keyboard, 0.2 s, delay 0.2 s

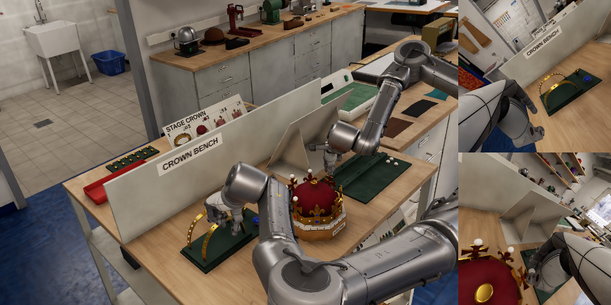R 264 768 1133, -1 100 5, 12 -5 99, 5, tips 16 38 134, 26 60 136, 6 58 135, -11 47 60. L -80 696 800, 0 100 0, 67 0 -74, 16, tips 15 -28 134, 17 -73 135, 7 -47 80, -11 -44 71. Base. Camera 1797, -6 50 86, 99 11 0

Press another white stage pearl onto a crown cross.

R> f1 w1 x5 L> x1
